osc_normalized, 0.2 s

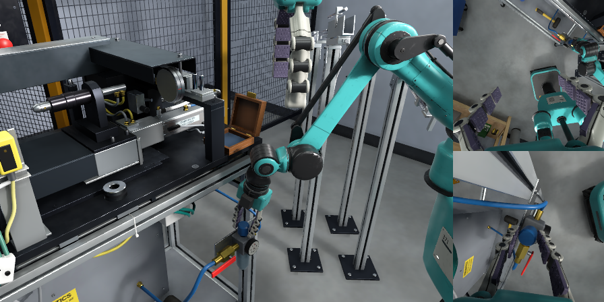R 618 -186 657, 17 -16 -97, -80 56 -23, 41. L 591 181 1195, 0 0 -100, 0 -100 0, 116. Camera 674 649 1349, 0 -89 -47, -100 1 0

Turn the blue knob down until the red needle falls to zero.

[0.001, -0.001, 0.005, -0.101, 0.103, 0.558, 0.52, 0.000, 0.000, 0.000, 0.000, 0.000, 0.000, -1.00]
